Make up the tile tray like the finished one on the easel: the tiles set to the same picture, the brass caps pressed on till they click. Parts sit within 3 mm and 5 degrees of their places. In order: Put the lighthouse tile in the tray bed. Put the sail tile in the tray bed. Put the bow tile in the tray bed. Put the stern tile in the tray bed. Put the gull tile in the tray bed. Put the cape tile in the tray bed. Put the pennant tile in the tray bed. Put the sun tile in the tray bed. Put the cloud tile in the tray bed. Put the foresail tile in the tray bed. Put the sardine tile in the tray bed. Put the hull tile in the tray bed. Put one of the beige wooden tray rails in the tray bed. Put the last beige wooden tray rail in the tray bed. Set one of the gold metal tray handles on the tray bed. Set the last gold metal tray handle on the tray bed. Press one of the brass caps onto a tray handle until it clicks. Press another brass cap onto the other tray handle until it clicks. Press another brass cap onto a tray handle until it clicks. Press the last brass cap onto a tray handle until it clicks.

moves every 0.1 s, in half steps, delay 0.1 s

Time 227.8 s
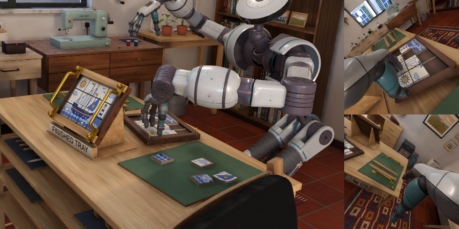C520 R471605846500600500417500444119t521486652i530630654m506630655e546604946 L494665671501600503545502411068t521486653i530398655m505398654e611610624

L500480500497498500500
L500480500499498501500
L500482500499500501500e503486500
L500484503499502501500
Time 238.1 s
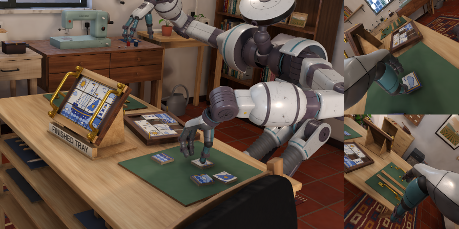C520 R465605816500600500428500431119t521486652i530630654m506630655e522604928 L533667617499600500565501424044t521474654i530410654m506410654e655612621

L516502498
L510504500
L504506499
L502506499
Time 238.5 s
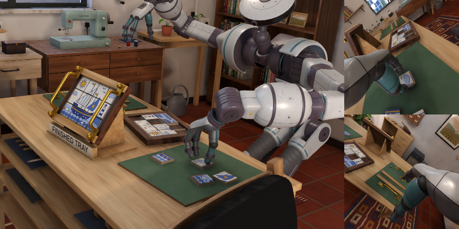C520 R465605816500600500428500431119t521486652i530630654m506630655e522604928 L537668616499600500565501424044t521474654i530410654m506410654e658612622

L502506499
hold
hold
hold
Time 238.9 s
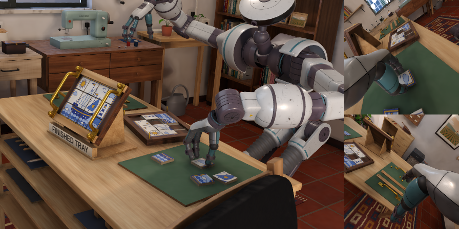C520 R465605816500600500428500431119t521486652i530630654m506630655e522604928 L537669616500600501565501424044t521474654i530410654m506410654e659612622

Lt500503499i500497500m500497500
Lt500507499i500493500m500493500
Lt500510500i500490500m500490500
Lt500509500i500491500m500491500
hold
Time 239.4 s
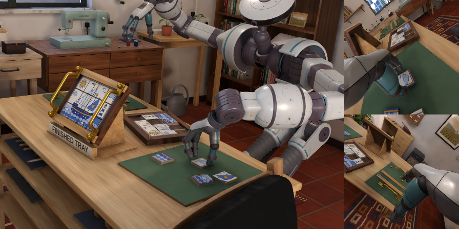C520 R465605816500600500428500431119t521486652i530630654m506630655e522604928 L537669616500600501565501424064t521484653i530400654m506400654e658612622

hold
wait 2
L501500502
L505500503
L508502504
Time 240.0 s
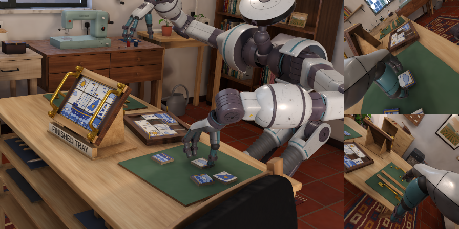C520 R465605816500600500428500431119t521486652i530630654m506630655e522604928 L537669617500600501565501424068t521486653i530398654m506398654e659612622

L508504504
L507506502
L504510502
L501510502
